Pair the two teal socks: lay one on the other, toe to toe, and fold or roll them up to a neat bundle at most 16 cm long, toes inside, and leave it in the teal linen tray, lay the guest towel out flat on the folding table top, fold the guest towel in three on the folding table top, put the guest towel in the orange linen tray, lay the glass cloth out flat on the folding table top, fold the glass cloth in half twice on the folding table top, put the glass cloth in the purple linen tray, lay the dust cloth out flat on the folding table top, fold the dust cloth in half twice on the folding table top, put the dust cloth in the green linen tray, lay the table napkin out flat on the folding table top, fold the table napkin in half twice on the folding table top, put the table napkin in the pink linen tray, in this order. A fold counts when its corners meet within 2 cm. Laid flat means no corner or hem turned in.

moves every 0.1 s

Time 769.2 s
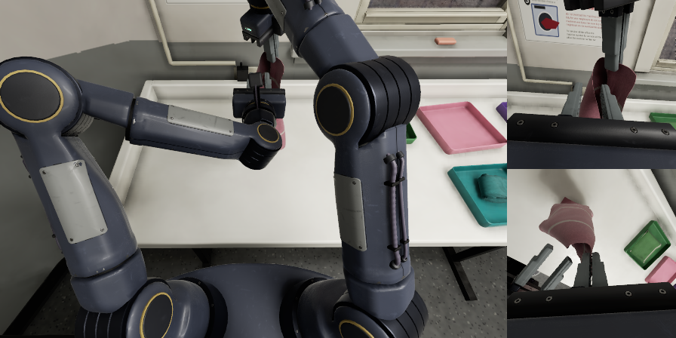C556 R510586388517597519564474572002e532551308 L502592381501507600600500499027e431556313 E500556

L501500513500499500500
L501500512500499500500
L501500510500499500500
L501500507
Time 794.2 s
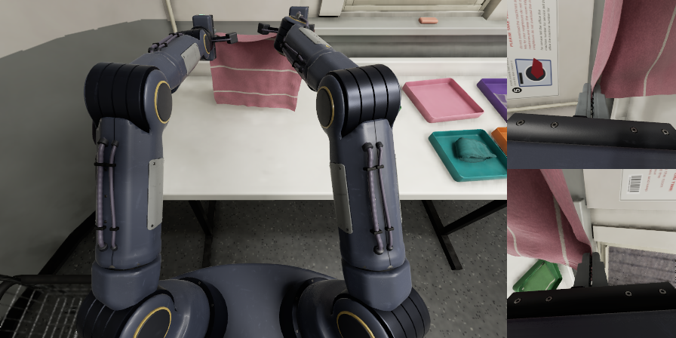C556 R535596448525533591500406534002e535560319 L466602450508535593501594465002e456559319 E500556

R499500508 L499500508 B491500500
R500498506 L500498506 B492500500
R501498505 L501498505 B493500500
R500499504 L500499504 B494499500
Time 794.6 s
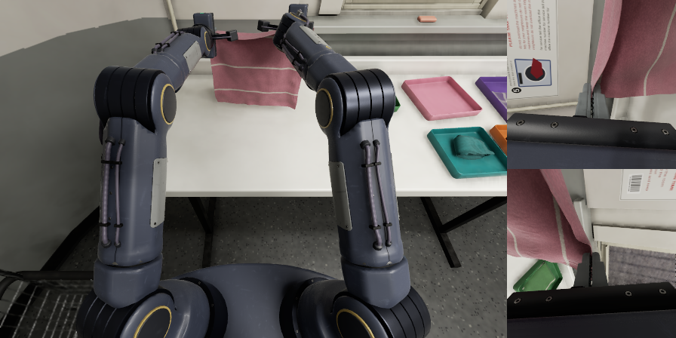C556 R536596452525533591500406534002e536564322 L466601453508535593501594465002e456562321 E500556

R500499502 L500499503 B496499500
R501499501 B497500500
R501499500 L500499500
hold
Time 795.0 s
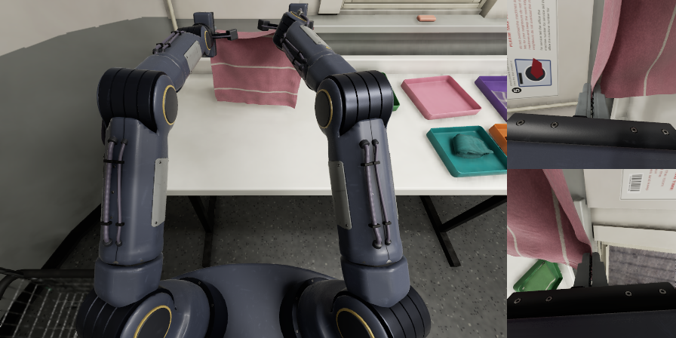C556 R535596452525533591500406534002e537565323 L466601454508534594501594465002e456563322 E500556

hold
hold
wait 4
R500500498 L500500498
R501505495 L500505495
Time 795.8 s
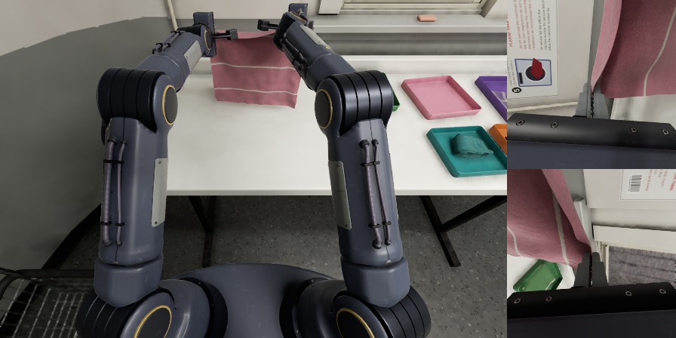C556 R535596452525533591500406534002e536565322 L466602454508535594501594465002e456563322 E500556

R501513492499500500500 L500512492
R501520487 L499519487499500500500
R500525482498500500500 L499524482498500500500
R500524476498500500500 L499522477498500500500
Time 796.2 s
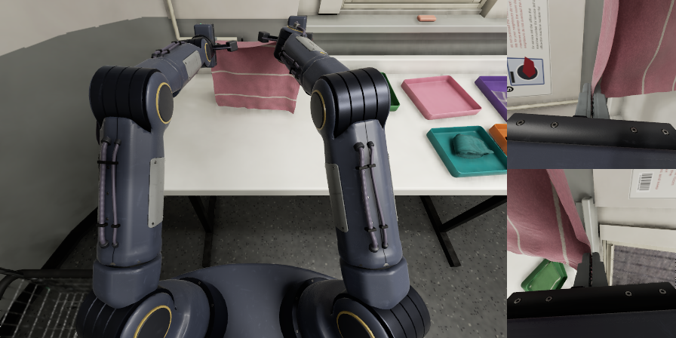C556 R536604448525535590500407536002e533562320 L466609449508536593501593464002e455561320 E500556

R500522472498500500500 L500519473498500500500
R501520470498500500500 L500518472498500500500
R501520470498500500500 L500518472498501500500
R501521472498500500500 L500519473498501501500
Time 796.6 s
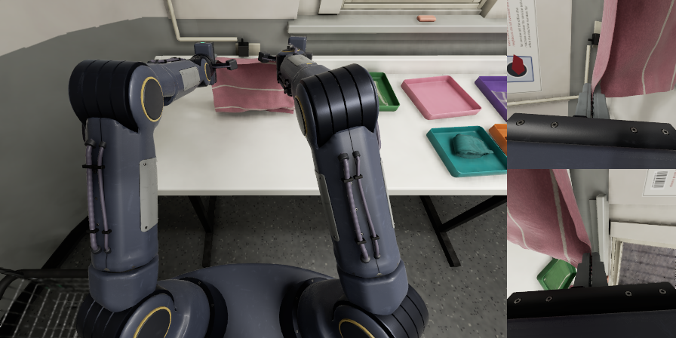C556 R536612437525537589500408538002e525557313 L466617438508538592501592462002e453556316 E500556

R500523472497500500500 L500520474497500501500
R500523474 L501521475
R501524474498501500500e486501493 L501521475498500500500
R501525474498501500500 L501522475498500500500
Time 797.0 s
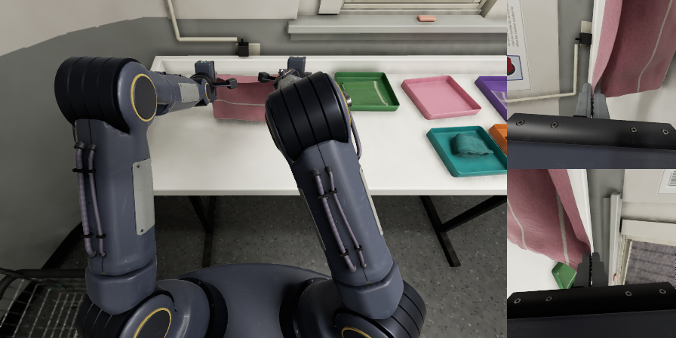C556 R536622426525540588500409542002e516557308 L466626428508541591500591459002e453553313 E500556

R502524473498500500500 L501522475498500500500
R501524474498500500500 L501522476498500500500e495500501
R500525474498500500500 L500523476498500500500
R499524475498500500500 L499522476498500500500
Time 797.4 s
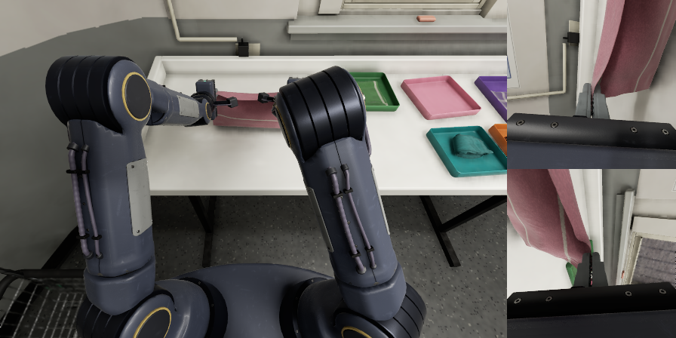C556 R536632417525542587500410544002e520554307 L466635419508544590500590456002e451553313 E500556

R500525475498500500500 L500523475498500500500
R501524475498500500500 L500522476498500500500
R501524475498500500500 L500523476498500500500
R501524474498500500500e500504503 L500523475498500500500
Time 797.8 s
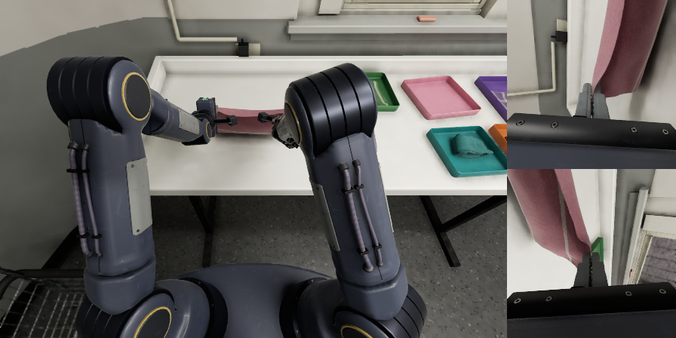C556 R536642407525545586500411546002e522554308 L466644410508546588500589454002e451554314 E500556

R501524474498500500500e498505504 L500522475498500500500
R500525474498500500500e498506505 L500522474498500500500
R501525475e498507507 L501522475498500500500
R500526474498500500500e497509508 L501523475
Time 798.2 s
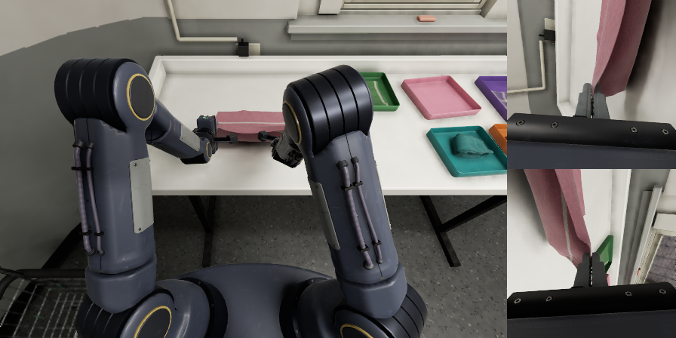C556 R536652397525547585500413548002e522556310 L466654400508548587501587451002e452555316 E500556

R500524474498500500500e496509508 L500522476498500500500
R501524473498500500500e495510508 L499523475
R501524474498500500500 L500522476498500500500
R501524474498500500500 L500523475
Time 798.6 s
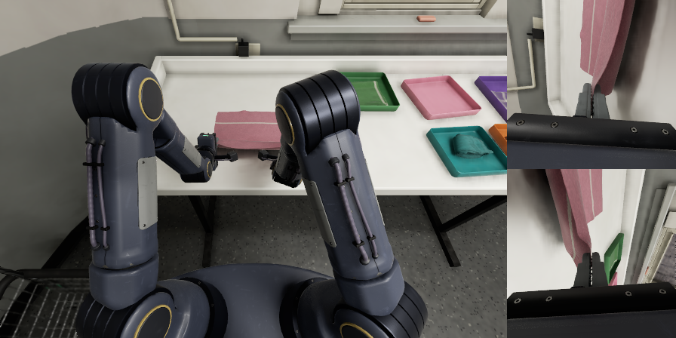C556 R536663386525549584500414551002e520560313 L466664390508550586501586449002e453559319 E500556

R500524474498500500500 L501522475498500500500
R500523475 L501522475
R501523475498500500500 L501522475498500501500
R501523473e488518508 L500522474
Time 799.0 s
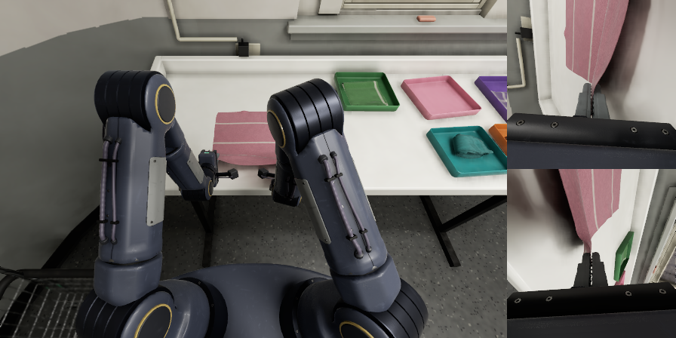C556 R537674375525551582500415553002e517566317 L466674379508553585501585447002e455566324 E500556

R500521474498500500500 L500521476499500500500
R499517478 L500517480499500500500
R501512484 L500512486
R501507491 L500506491499500500500
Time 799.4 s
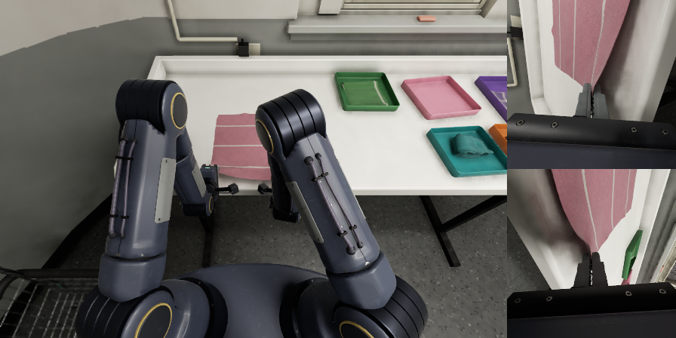C556 R536681366525553581500416554002e513573319 L466681371508554584500584446002e458572328 E500556

hold
hold
hold
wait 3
R501500500
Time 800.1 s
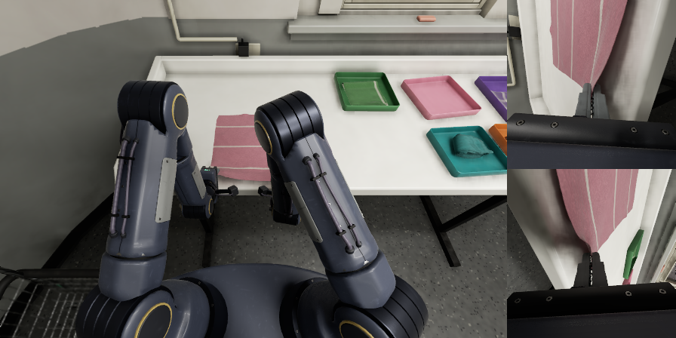C556 R537682365525553581500416554002e513573320 L466682370508554584501584445002e457573328 E500556

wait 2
R500499499
hold
R500501498 L500500498
R500502496501500500500 L500501497501501500500e497505503
R500504495502500500500 L500503496502501500500e498509505
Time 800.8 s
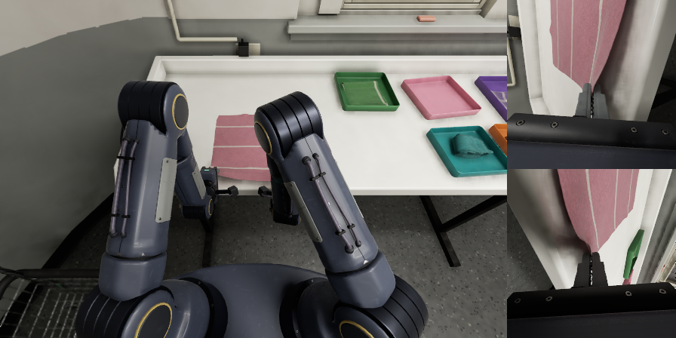C556 R537683365525552581500416554002e513574320 L466682369508554584500584446002e457573329 E500556

R500505494502500500500 L500504495503500500500e500511506
R501506494502500500500 L501505495
R501505494502500500500 L501505495502500500500
R500504495502500500500 L501503496
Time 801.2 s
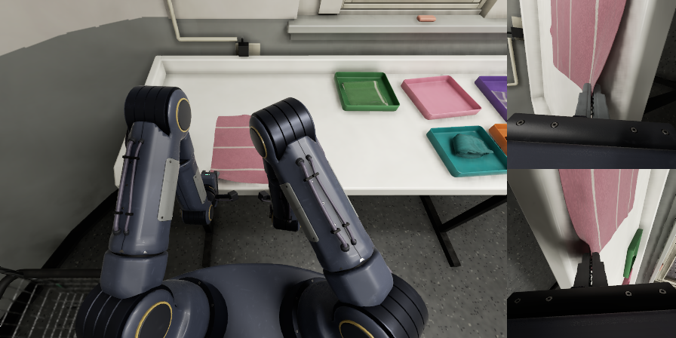C556 R537685363525550583500414552002e511579322 L466684368508552585501585448002e457578331 E500556

R500503496 L500503497502500500500
L500501498
hold
hold
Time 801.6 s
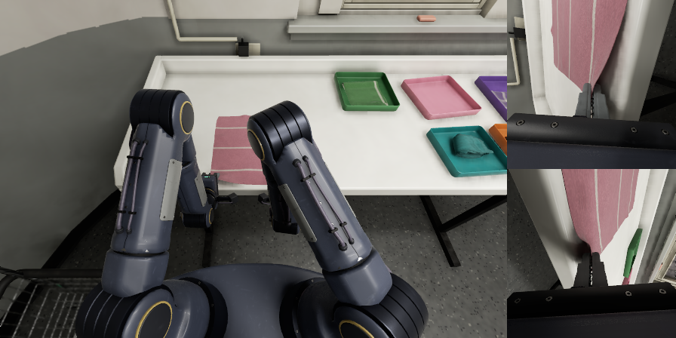C556 R537686362525549583500414551002e510580322 L466685367508550586501587450002e458580332 E500556

hold
R500498501501500500515 L500498499500500501515
R500496503501500500518 L499496500499500501518
R500495503501500500500 L499495501
R500495501501500500520 L500495501500500500517
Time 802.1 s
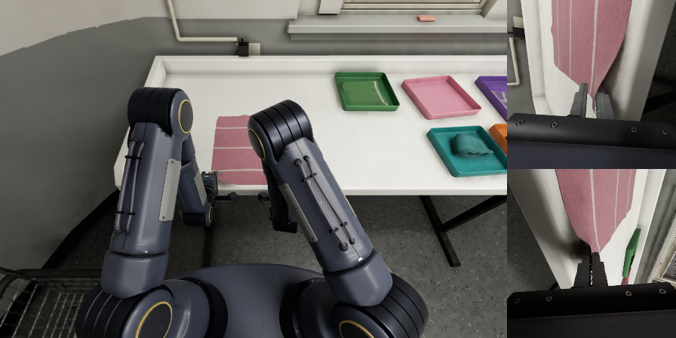C556 R537685363525548584500413550002e510579322 L466684367508551586500586449012e458578331 E500556

R500496496 L500496497
R500497492500500500504 L500497491
R500498487 L501498486
R500498484500500500504 L501498484500500500506
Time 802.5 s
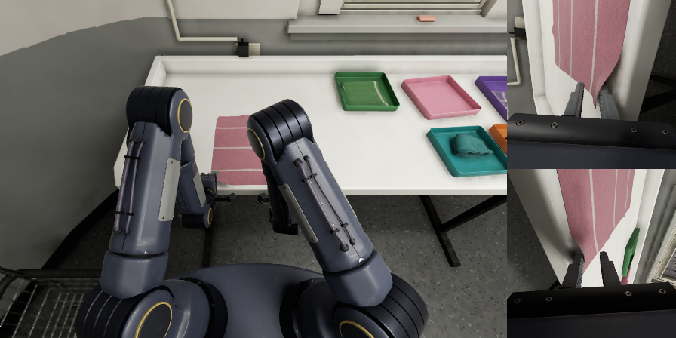C556 R536684361525548584500413549024e510579321 L466683365508550586500586449022e458577331 E500556

R500498481e491502496 L500498482
R500497481 L500497481
R500497483 L500497483
R500497487 L500497487
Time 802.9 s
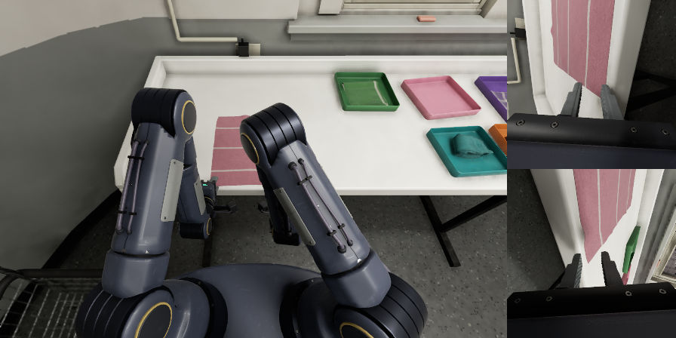C556 R536683354525548584500413550029e507580320 L466682358508551586500586449028e460579331 E500556

R500498492 L500498492
R501499497500500500505 L500499496500500500505
hold
hold
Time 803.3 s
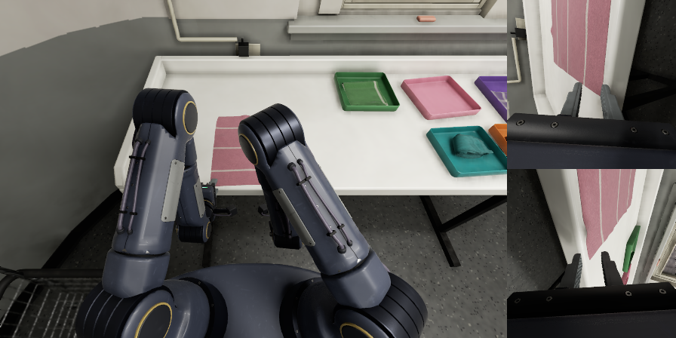C556 R536683352525548584500413550029e507580320 L466682356508551586500586449028e460579332 E500556

hold
R500499499500500500497 L500499499501500500497
hold
hold
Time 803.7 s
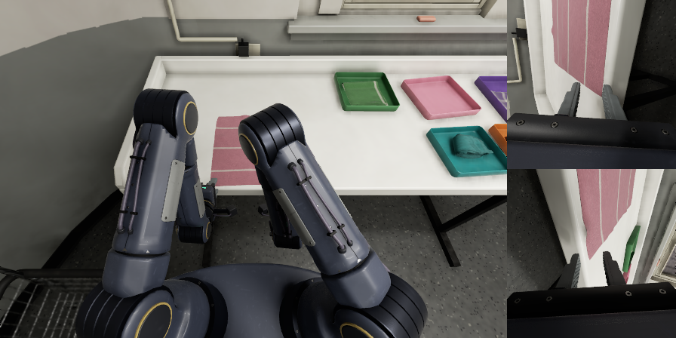C556 R536682352525548584500413550031e507579319 L466682356508550586500586450033e460579332 E500556

L501499500500500500507
hold
hold
R502499501497499502500 L499499499498500501503
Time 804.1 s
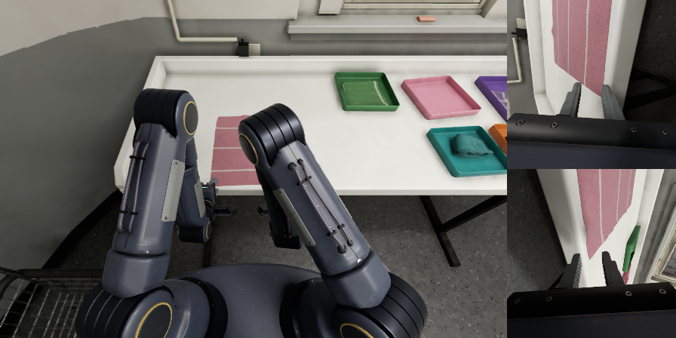C556 R536682352525548584500413550031e507579319 L466682356508550586500586450030e460579332 E500556

R504497503494498504506 L498499499495499501509
R506495504489497506500 L497499499493499502500
R506495505487496508510 L497498499491499502505
R507494505485495509500 L496498500490498502500
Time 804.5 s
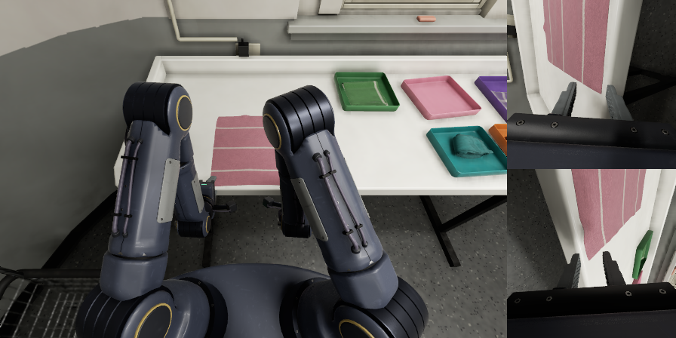C556 R538681354518561577504421561040e519568320 L464682356506558581499581442044e459572328 E500556

R507495504485495508504 L497499500490498502505
R507495504484495507500 L498500500490498502500
R507496504484495505500e545475487 L498500500491499502504
R507496504484495503500e539479486 L498502500491498501500
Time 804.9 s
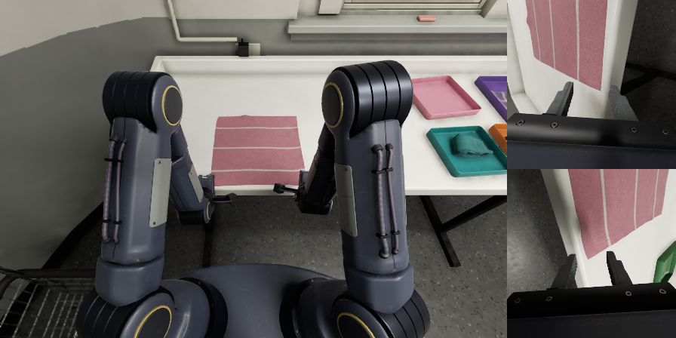C556 R541679356506578563506437578044e539556315 L463682357502569572498572431053e457564323 E500556

R506497503483495501505e527484486 L498505500490498500504
R505497503482495501500e515488488 L499507501490498500500
R504497502483496501500e503492491 L499508500491499500500
R504498501487497501500 L500507500493499500500
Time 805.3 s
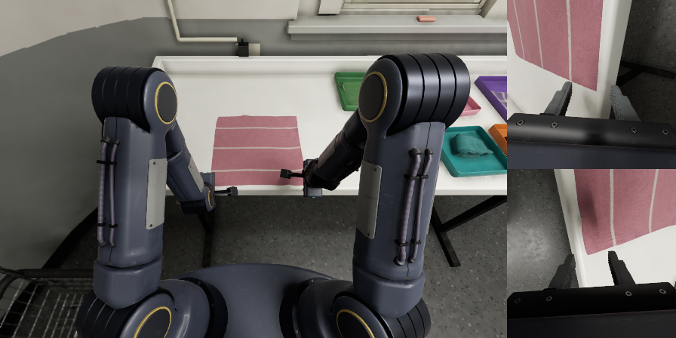C556 R543679357502589545502455589049e546550310 L463684357501577564500564423057e457561321 E500556

R502499500491498501500 L500505499495499500500
R501499499495499500500 L500502499
R500499499498499500504 L500500499499500500504
hold
